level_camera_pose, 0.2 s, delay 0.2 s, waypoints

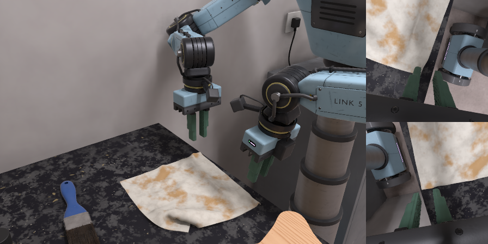R 38 429 757, 3 100 -4, -83 0 -56, 22. L 159 429 589, -12 98 16, 79 -1 62, 22. Camera 1379, 0 46 89, 100 0 0
R510607439503600496417500444022 L540607397488598516579499562022

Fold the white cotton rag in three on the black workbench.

R505607434503600496417500444022 L535607395486598515573500569023
